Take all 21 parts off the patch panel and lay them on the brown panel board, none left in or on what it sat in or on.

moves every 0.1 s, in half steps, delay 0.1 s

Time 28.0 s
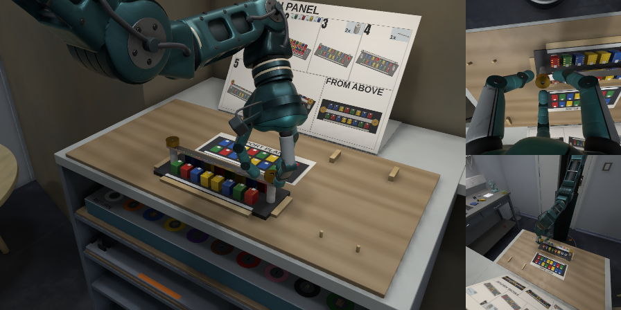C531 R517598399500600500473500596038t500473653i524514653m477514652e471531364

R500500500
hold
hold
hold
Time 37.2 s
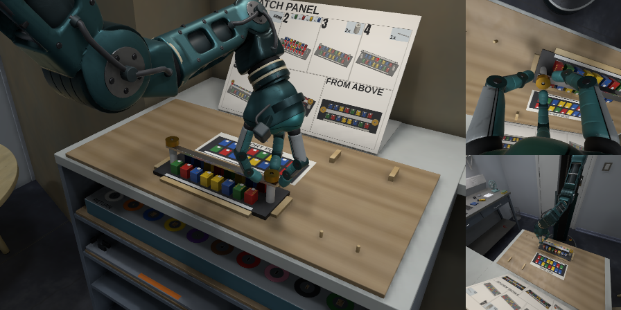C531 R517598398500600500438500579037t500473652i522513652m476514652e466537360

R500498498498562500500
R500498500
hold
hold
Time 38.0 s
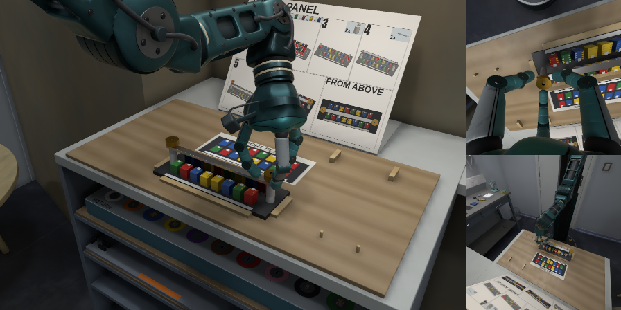C531 R517598398500600499480501598034t500475652i521512652m477513652e472530365

Rt500504500i496498500m503498500
R500500500500494500500m503498500
R500500502500456500500m503498500
R500500502500416502500t500502499i496498498m503498499
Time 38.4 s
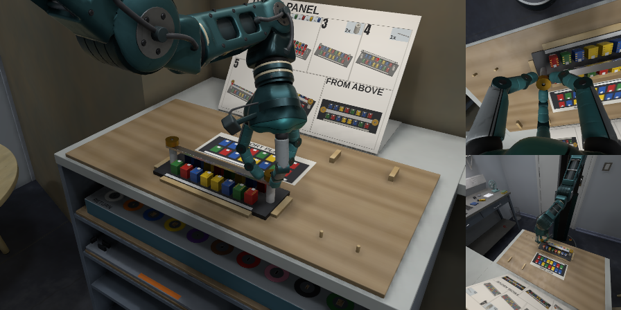C531 R517599398500600499479501598025t500480652i518510653m481511652e472530365

R498500498500396500500t500507497i489494495m509495496
R500500500502392500500t500513494i484490491m515492492
R500500500500392500500t500514493i483490490m516490490
R498498500500392500500i485491491m515491491
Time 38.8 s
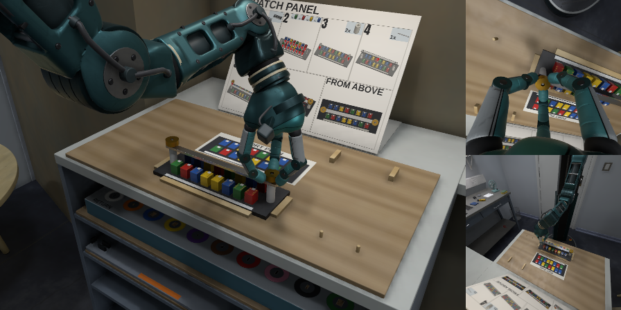C531 R517599398499600500421500561021t500481652i515509652m483510652e464539357

R498498500502392500500t500512494i486492492
R498498500502394500500t500513494
R498498500502394500500i485491491m516490491
R498498500502400500500
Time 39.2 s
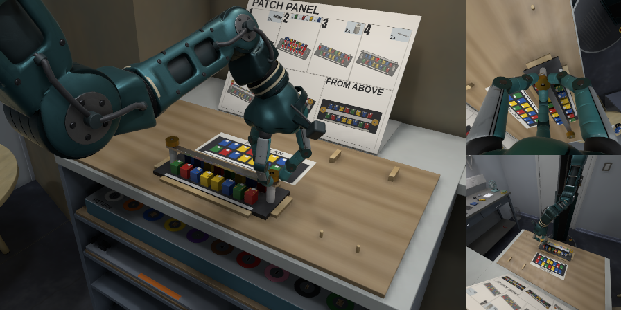C531 R517599398499600499401499485020t500482652i515509651m483510651e458546346

R498498500502436500500
hold
Rt500511495i488493493m513492493
Rt500512494i487492492m513491492
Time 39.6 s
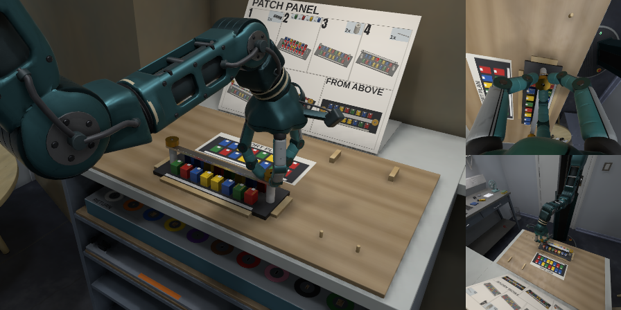C531 R517599398500600499419500441020t500482652i515509651m483510651e457547341

Rt500510495i489494494m511493494
R498496500500502500500t500503498i496498498m504497498
R496496501500512500500t500499500i501500500m499500500
R496494501500548502500t500499500
R496494501500586502500t500499500i501501500m498501500
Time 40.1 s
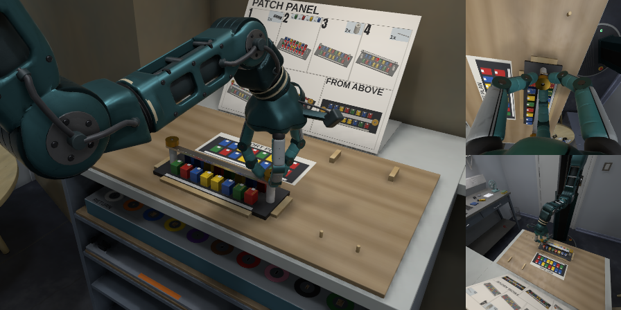C531 R517598398500600500415500448023t500480652i517510652m482510652e456547341

R498496500500604500500t500498500i501501500m498501500
R500498500498608498500t500495500i505503500m495503500
R500500500498606498500t500495500i506503500
R502500500498606500500t500495500m497502501
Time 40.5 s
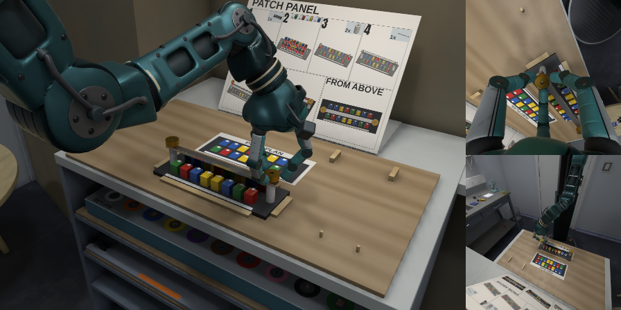C531 R516598399500600500402500520031t500475652i519511652m479512651e458544349

R502498500498606500500t500498500
R500498502498606500500
R500500502500606500500
R502500500500600500500
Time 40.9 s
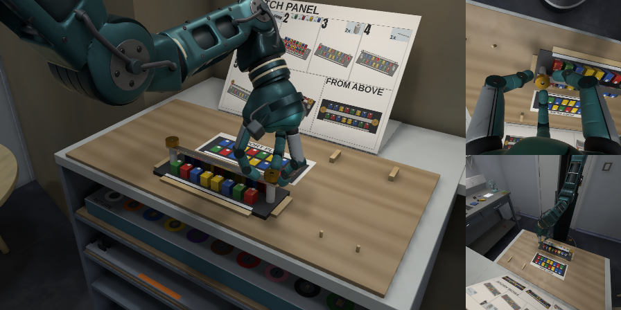C531 R516598399500600500446500584037t500472652i523513652m477513652e466537360

R502498498498562500500
R500498498498522500500m499500500
hold
hold
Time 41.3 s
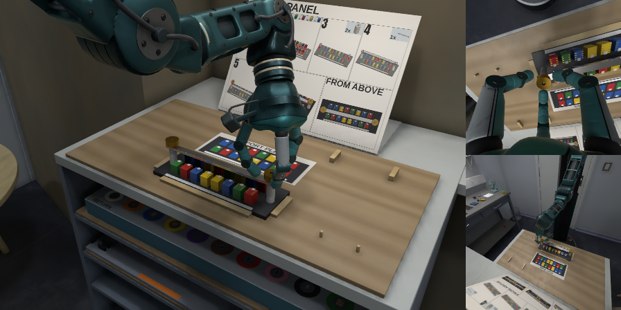C531 R517598398500600499481501598038t500472652i523513652m477513652e472530365

R500502502t500502500i499499500m503499500
R501506504t500504500i497498500m504497500
Rt500504500
R500502500t500504500i497498500m504497500
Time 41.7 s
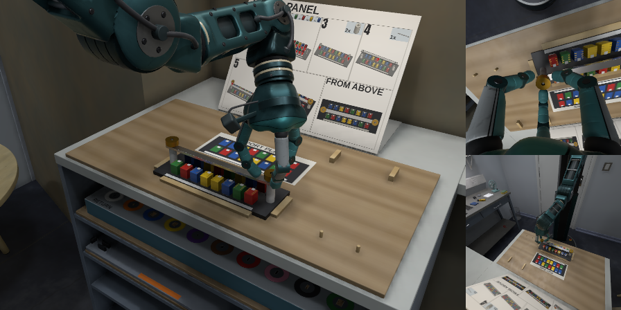C531 R517598399500600499481501598033t500475652i521512652m479512653e473529366

Rt500504500i497498500m504498500
R500500498500492500500t500504500i497498500
R500500500500456500500t500502499i498499499m504498498
R500500500500416500500t500509495i488493493m514492492
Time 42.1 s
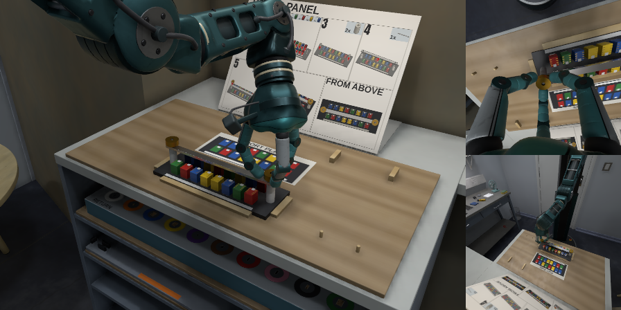C531 R517598399500600499475500597025t500480652i518510652m482510653e472530365

R498500500500396500500t500515492i481489488m521488487
R498500498500392500500t500519490i476486485m524486485
R500498498500392500500t500523486i472484480m528484479
R500498498502392500500t500524486i472483480m529483479
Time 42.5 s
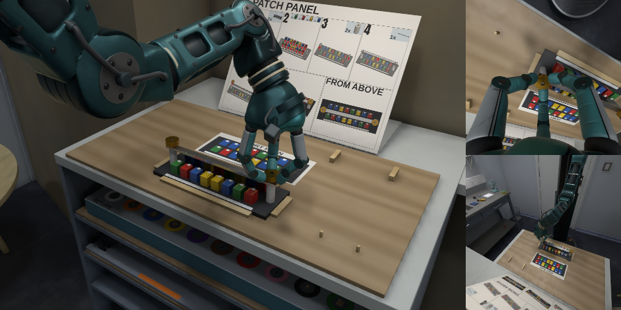C531 R517599399499600499415500552019t500481651i515509650m485508651e464539357

R500498498502392500500i473484480m528484479
R500498498502392500500t500525486i472483480m528483479
R500498500502392500500i473483480
R502498500502400500500
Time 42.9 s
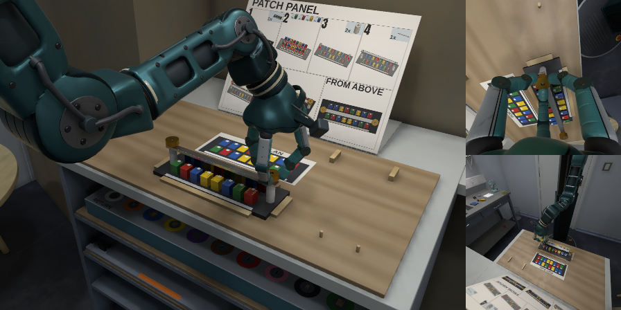C531 R516599399499600499403499475019t500481651i515509650m486508651e457546346

R502498500502438500500
hold
R502498502500496500500t500524486i473483480m528483479
Ri473483480m528483479
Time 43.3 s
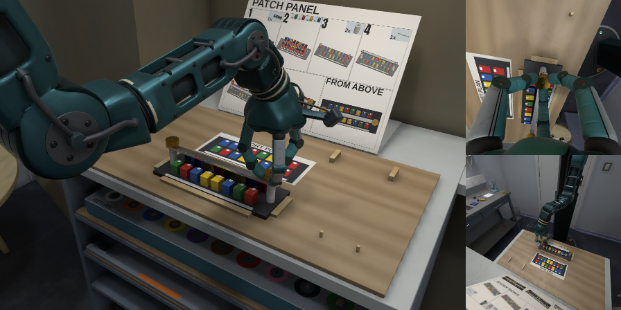C531 R517599399500600499419500441019t500481651i515509650m485508651e457547341

R500498500i474483480m527483479
Rt500519490i479487486m522487486
R500496500500504500500t500507497i492495496m508495496
R500494500500512500500t500499500i501500500m499500500
R500494500500546500500t500499500
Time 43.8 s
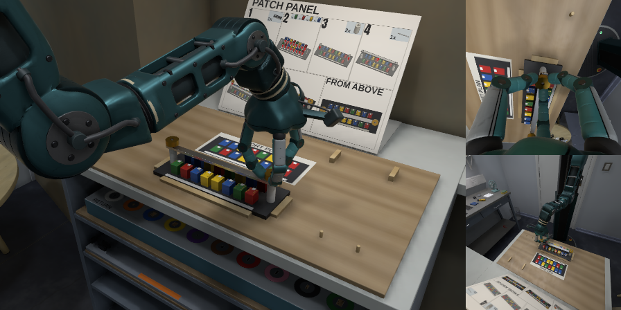C531 R517599399500600499419500442020t500481651i515509650m485509651e457547341

R498494498500584500500t500499500i501501500m499501500
R500496500500602500500t500498499i502501499m499501499
R500498500500606500500t500498499i503502500m498501499
R500498500500606500500t500498499
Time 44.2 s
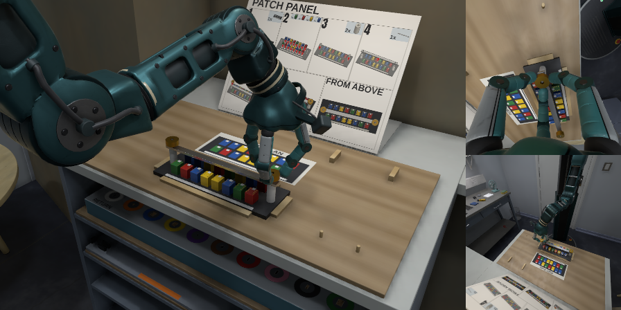C531 R517598399500600500401500490025t500477651i517510650m482510652e458546346

R500500502498606500500t500499500
R500500502498606500500t500501500
R500500502498606500500
R500500500500604500500t500500501i501501501m498501501
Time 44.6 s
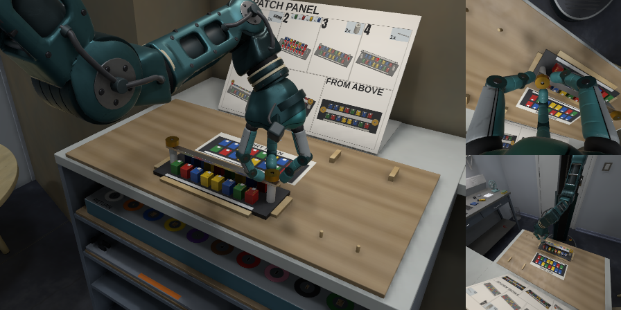C531 R517598399500600500423500564029t500476651i519511650m481511651e464539357

R500498500500598500500t500498501i503501501m497502501
R502498498498562500500t500497501i503502501
Rm498501501
Rt500498501i502501501m498501501
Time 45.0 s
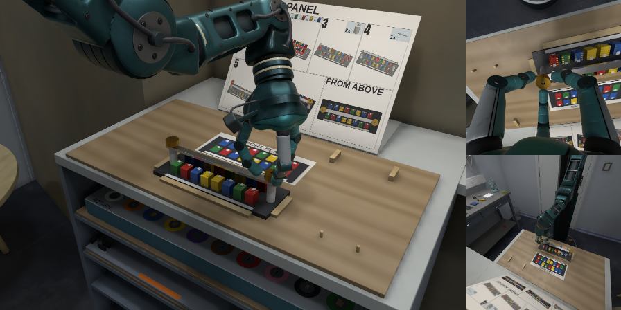C531 R517597399500600500478500597033t500475651i521512651m478512652e472530365

hold
R498500502t500501501i499500501m502499500
R500504502t500505500i497498500m504498500
R501508504t500505500i496498500
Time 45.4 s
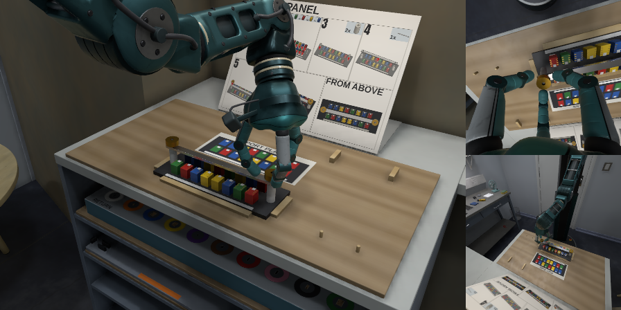C531 R517597398500600499479501598036t500473653i523513652m477513652e472530365

Rt500505500i496498500m504498500
Rt500504500i496498500m504498500
Rt500503498i496498498m504498498
R500500500500494500500t500512495i487492493m514492493
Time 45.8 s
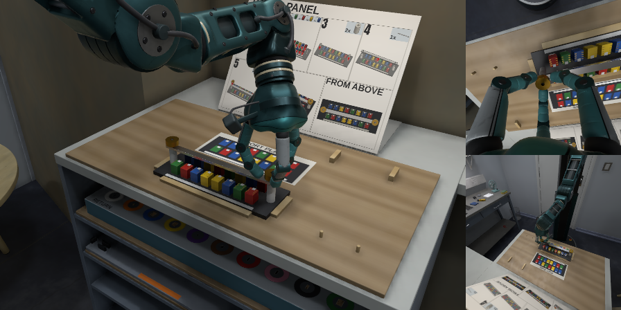C531 R517598399500600499479501598026t500479653i519511652m482511653e473529366

R500500500500456500500t500512494i487492492m515491491
R498500500502416500500t500512495m515491492
R498498500502398500500t500513494i485491492m516491491
R498498500500394500500t500515492i483490490m519489489
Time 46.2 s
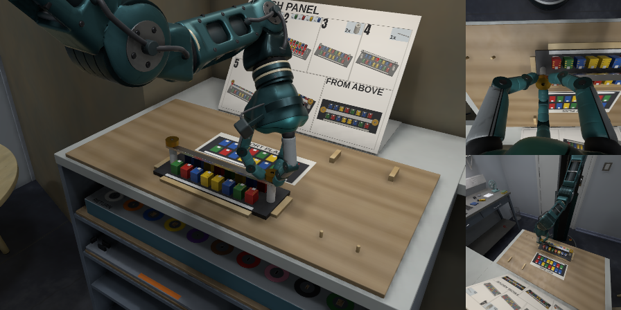C531 R517599399500600500449500586021t500481652i516509650m484509651e468534362

R498498500500392500500t500517491i480489488m521488487
R498498500500392500500t500519490i478487486m523487485
R498498500502394500500
R498498500502394500500
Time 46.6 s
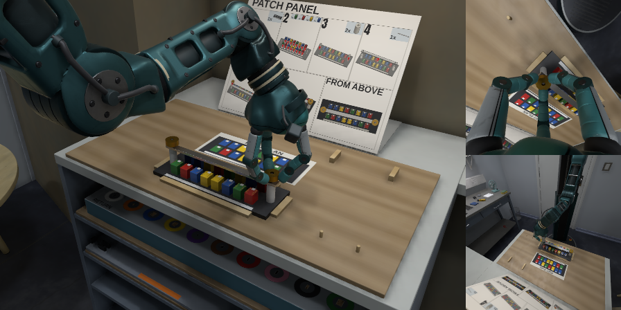C531 R517599399499600499403499524020t500482651i516509650m484509651e460543351

R498498500502394500500
R500498500502400500500
R500498500504436499500
hold
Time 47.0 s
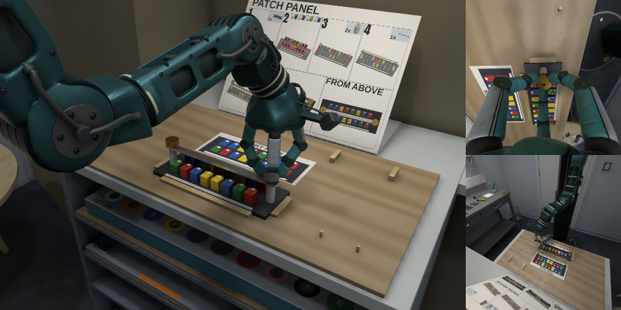C531 R517599399500600499414499450020t500482651i516509650m484509651e457547343

Rt500515492i481489488m520489488
R500498502500500500500t500511495i485491492m515492492
hold
Rt500509496i488493494m512493494
R500498500500504500500t500503499i496498498m504498498
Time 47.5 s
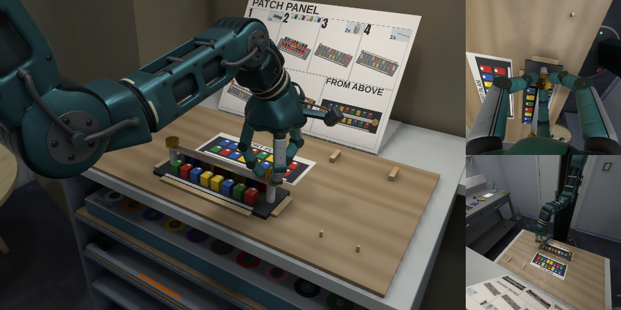C531 R517599399500600500419500441020t500482651i516509651m484509651e457547342

R500496500500512500500t500500499i500500499m500500499
R498494500500546500500t500499500i501500500m499500500
R498494500500584500500t500499500i501501500m499501500
R498496500500604500500t500499500i501501500m498501500
